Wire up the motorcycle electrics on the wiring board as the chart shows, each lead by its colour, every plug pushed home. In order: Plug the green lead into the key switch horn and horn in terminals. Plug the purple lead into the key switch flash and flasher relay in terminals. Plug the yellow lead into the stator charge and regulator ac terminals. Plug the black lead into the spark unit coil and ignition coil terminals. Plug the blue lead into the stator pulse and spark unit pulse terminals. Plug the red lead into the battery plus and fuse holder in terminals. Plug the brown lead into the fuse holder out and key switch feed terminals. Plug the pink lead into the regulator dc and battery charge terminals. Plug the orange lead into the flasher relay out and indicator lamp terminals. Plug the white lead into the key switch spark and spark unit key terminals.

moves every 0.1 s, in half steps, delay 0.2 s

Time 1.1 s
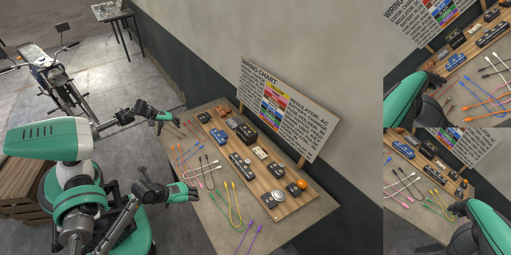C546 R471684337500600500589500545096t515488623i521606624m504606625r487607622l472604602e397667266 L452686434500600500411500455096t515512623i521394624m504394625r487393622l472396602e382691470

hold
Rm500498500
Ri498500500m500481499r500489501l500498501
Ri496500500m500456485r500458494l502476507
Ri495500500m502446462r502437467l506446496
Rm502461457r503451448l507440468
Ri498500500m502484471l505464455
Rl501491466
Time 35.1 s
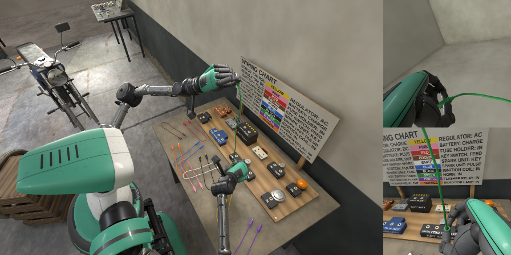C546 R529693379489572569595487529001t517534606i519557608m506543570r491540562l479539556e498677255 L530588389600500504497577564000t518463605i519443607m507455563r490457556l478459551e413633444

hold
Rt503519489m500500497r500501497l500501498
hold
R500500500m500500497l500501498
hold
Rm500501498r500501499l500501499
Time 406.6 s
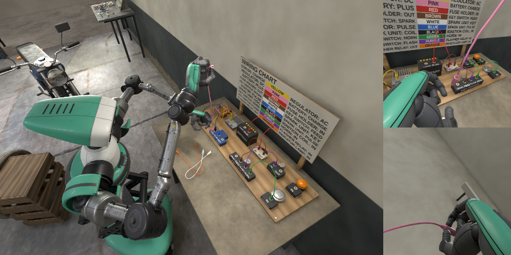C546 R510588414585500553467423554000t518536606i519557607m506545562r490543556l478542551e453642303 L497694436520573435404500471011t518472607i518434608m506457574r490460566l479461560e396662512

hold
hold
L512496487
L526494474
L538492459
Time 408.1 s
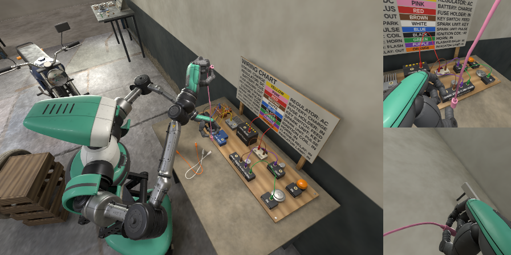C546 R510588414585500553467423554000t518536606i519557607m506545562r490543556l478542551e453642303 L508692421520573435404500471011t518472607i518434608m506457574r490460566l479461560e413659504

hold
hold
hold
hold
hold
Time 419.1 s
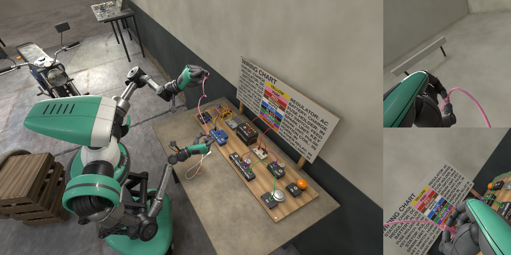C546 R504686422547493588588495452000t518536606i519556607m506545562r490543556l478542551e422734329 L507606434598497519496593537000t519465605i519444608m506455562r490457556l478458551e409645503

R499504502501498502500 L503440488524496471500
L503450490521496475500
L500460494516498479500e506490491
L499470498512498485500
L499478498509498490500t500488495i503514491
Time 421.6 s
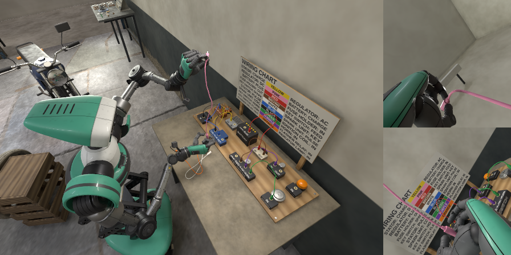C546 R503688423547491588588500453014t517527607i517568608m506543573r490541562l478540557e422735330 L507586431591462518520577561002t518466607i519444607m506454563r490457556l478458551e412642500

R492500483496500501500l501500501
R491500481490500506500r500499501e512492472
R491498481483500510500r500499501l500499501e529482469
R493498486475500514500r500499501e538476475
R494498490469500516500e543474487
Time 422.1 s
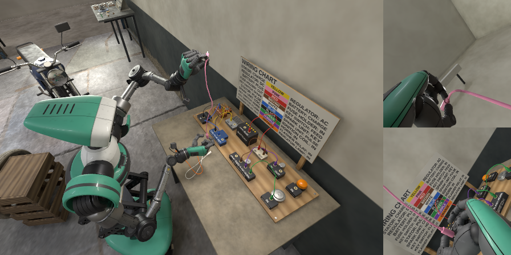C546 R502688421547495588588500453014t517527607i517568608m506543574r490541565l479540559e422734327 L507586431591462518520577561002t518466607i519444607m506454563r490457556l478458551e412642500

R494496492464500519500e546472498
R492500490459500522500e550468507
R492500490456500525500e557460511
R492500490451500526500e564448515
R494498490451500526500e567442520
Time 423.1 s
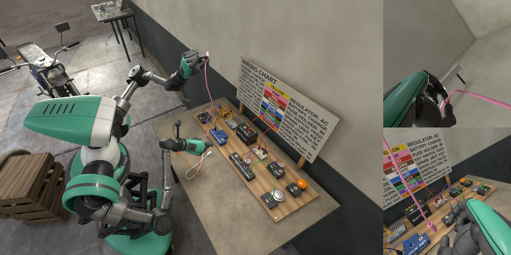C546 R498691414536566566588500452014t517527607i517568608m506543574r490540566l478539559e450711328 L507586431591462518520577561002t518466607i519444607m506454563r490457556l478458551e412642500

R499500498
hold
hold
hold
hold
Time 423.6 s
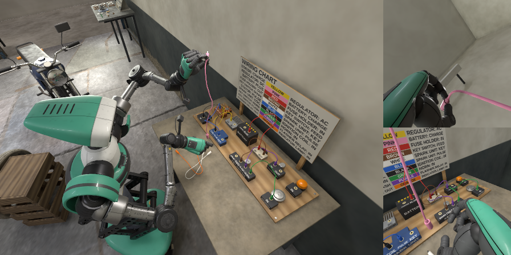C546 R498692413532573561588501453014t517527607i517568608m506543574r490540566l478539559e452708328 L507586431591462518520577561002t518466606i519444608m506454563r490457556l478458551e412642500

hold
R508496517493502494500e515472504
R516492533487502488500e528450512
R522492541489500489500e531444517
R521498539e522458516
R517500529498500499500e512472516
R509498519
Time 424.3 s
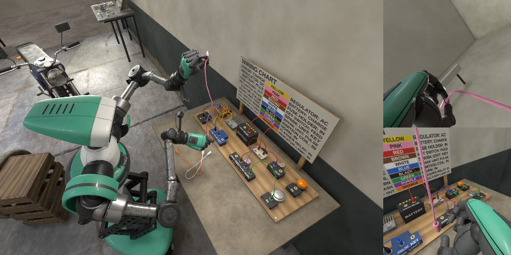C546 R501691418536575556588493453014t517527607i517568608m506543574r490540566l478539559e456700330 L507586431591462518520577561002t518466606i519444608m506454563r490457556l478458551e412642500

R504498509
hold
hold
hold
hold
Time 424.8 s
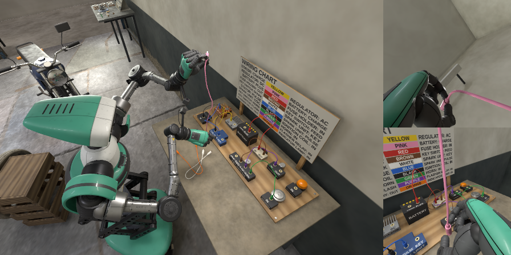C546 R503691423536575555588492453014t517527607i517568608m506543574r490540566l478539559e458697333 L507586431591462518520577561002t518466606i519444608m506454563r490457556l478458551e412642500

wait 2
R500498500t501505499i500495500
hold
Rt501504500i501495500
Ri501495500
R501498498t500501500i501495500
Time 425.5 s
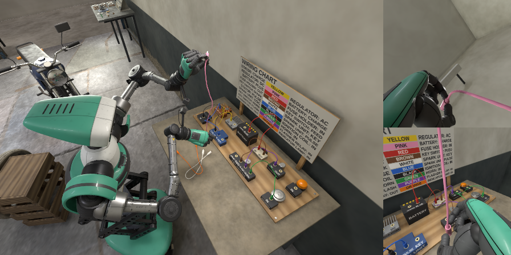C546 R503691423536575555588492453007t518531606i518564608m506543574r490540566l478539559e458697333 L507586431591462518520577561002t517466606i519444608m506454563r490457556l478458551e412642500

Rt500502500i500495500
Rt500503500i500495500
Rt500502500i500497500
Rt500505496i501494496m500500499r500500499l501500499
Rt502512492i503488491m500500497r500500497l501500497
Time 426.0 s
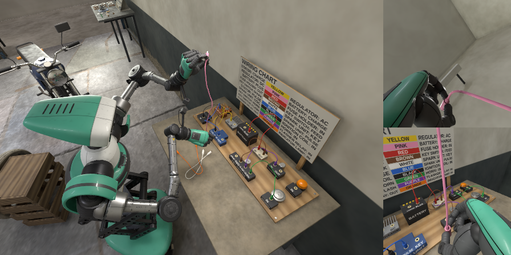C546 R503691423536575555588492453002t518533607i518557609m506543574r490540566l478539559e458697333 L507586431591462518520577561002t517466606i519444608m506454563r490457556l478458551e412642500

Rt502518489i504484488m500500497
Rt502517491m500500497r500500497l501500497
Rt502519490i504482489m500500497r500500497
Rm500500497l501501498
Ri504482488m500500497r500500497l500500498
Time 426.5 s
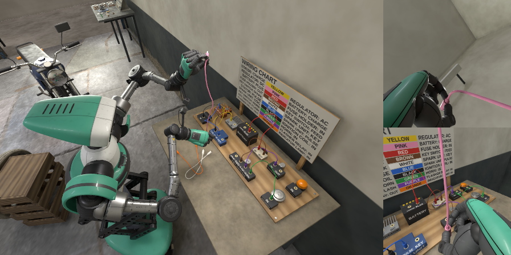C546 R503691423536575555588492453001t518534606i518557608m507543570r490540562l479539556e458697333 L507586431591462518520577561002t517466606i519444608m506454563r490457556l478458551e412642500

hold
Rm500500497r500501497l500500498 Lt502491495i502507496 B501499503
B503495512
B506489526
Rt501518489m500501498r499501499l500501499 B510483541
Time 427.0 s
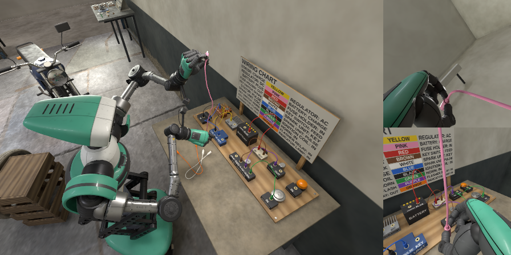C546 R503690424536575555588492454001t518534606i519557608m507543565r490541558l479539553e459697333 L507586432591462519519577561001t518465606i520444608m506454563r490457556l478458551e411642500

B513479553
B516475564
Ri504482487m500501499r500501499l500501499 B518472572
B520470578
R500500500 B521469580
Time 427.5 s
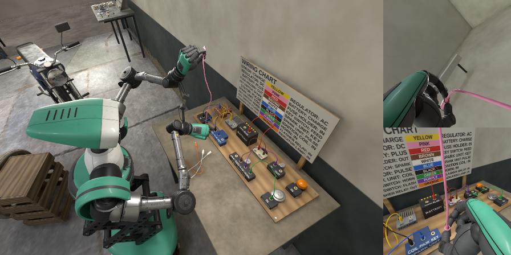C546 R502690439524575561596492472001t518534606i519557608m507545563r490542557l478541551e476697341 L504586448585462536507577564001t518465606i520444608m506454563r490457556l478458551e397642496

B521469579
B520470576
B518472570
B515475562
B512480550
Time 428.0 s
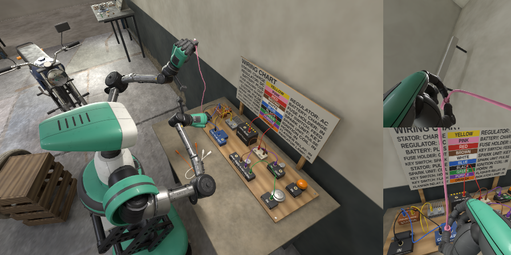C546 R495691459507575566600492498002t518534606i519557608m507545562r490542556l478541551e496697358 L495586468573462557490577563001t518465606i520444608m506454563r490457556l478458551e379642486

B509485538
B506491523
hold
hold
hold
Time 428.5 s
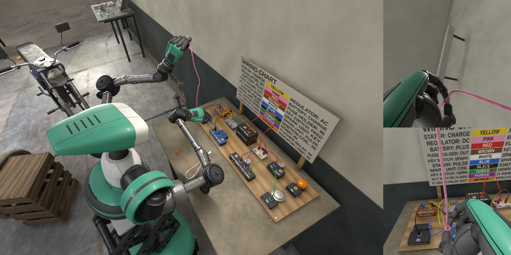C546 R490691468499575566599492510002t518534606i519557608m507545562r490542556l478541551e503697367 L489586476565462565483577562001t518465606i520444608m506454563r490457556l478458551e372642480

hold
hold
hold
hold
hold
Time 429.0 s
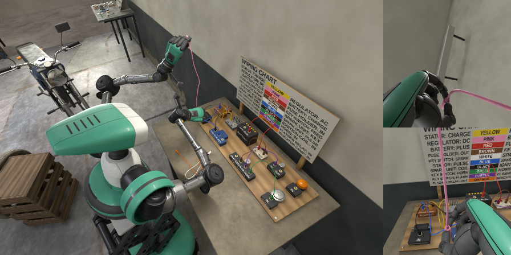C546 R490691467499575566599492510002t518534606i519557608m507545562r490542556l478541551e503697367 L489586476565462565483577562001t518465606i520444608m506454563r490457556l478458551e372642480

hold
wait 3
R500490500
R501482498
R513478491500504500500
R529484483500506500500e519482484
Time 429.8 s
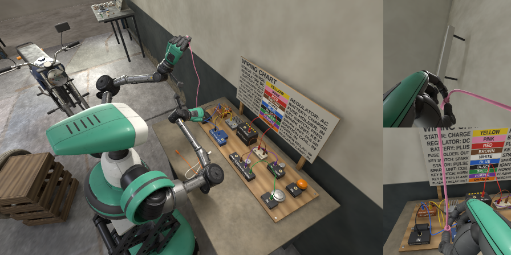C546 R490690468499575566599492510002t518534606i519557608m507545562r490542556l478541551e503696367 L489586476565462565483577562001t518465606i520444608m506454563r490457556l478458551e372642481

R550492476501508502500e532476467 Lt502492497i500508496
R562498469501512502500e532484459 L502500499
R574500462501514502500e526498457 L506510502492500498500
R582498458501516502500e523502454 L511520505485498494500
R591500456501518502500e521502452 L519536507475498491500
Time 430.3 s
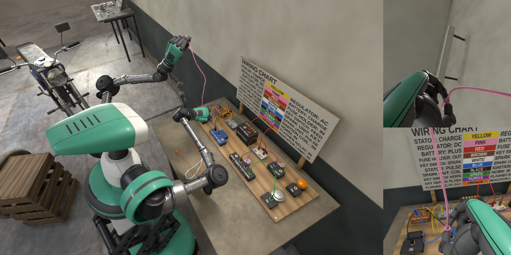C546 R501687462503575566600493502002t518534606i519557608m507545562r490542556l478541551e509693360 L489586476565462566483577561001t519465606i519444608m506454563r490457556l478458551e372642481

R597500454501520502500e520500449 L527546509470496490500
R601502447501520502500e518502447 L530554510464496488500t502491495i502508495
R601504442501522502500e517502445 L532554513462496488500t501490495i502509495
R602504443501522502500e515500446 L532556513460496485500t501488494i502511493
R604504445501522502500e512498449 L529556514460494485500t501487494i502512493
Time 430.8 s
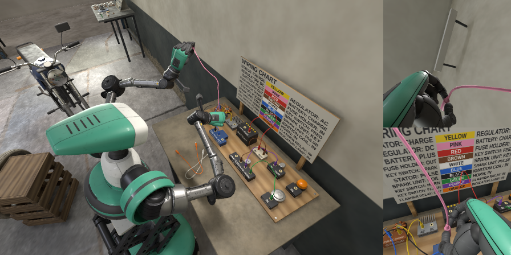C546 R526687450512574566599496486002t518534606i519557608m507545562r490542556l478541551e514693347 L495598479561474575489591540001t520465606i519444608m506454563r490457556l478458551e383644481

R599504448501520502500e510498457 L529556514460494487500t502485492i502514491
R592504452501520502500 L531556515460494487500t502484491i502515490
R584500456502518501500 L531556515460496487500t502482490i504516489
R577498461502516501500 L531556515460496485500
R563498467502512501500 L531554515460496485500e554520484
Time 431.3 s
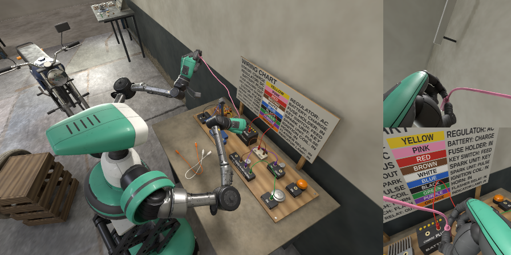C546 R551689437522573564595499469002t518534606i519557608m507545562r490542556l478541551e516693337 L502613484556495583500600506000t519465605i519444607m506454563r490457556l478458551e398650480

R548500476499510502500 L532554513462494488500
R536498483500508500500 L531554515462494488500
R524500488500506500500 L531556515460496487500
R512500493t501518490i504481486r500501500l500501500 L531554517460496485500
L531552517460496485500
